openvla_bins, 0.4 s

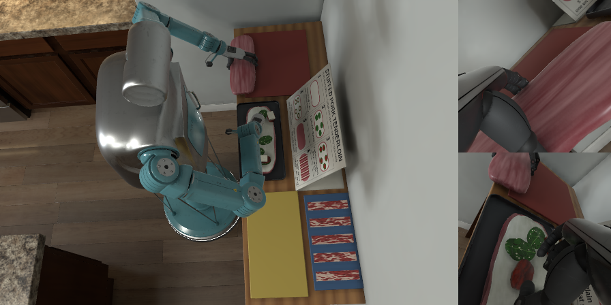R 115 -92 1609, 9 39 92, 39 -86 33, 26, tips 16 18 106, 16 76 107, 6 44 74. L 67 -407 1798, 36 38 85, -93 9 36, 96, tips 16 21 118, 22 -111 121, 2 -107 122. Base. Camera 2367, -9 -38 -92

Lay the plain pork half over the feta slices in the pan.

128 128 128 138 170 226 70 128 128 128 128 128 128 128 128 128 128 128 128 128 128 128 255 128 128 128 128 128 128 128 128 128 128 128 128
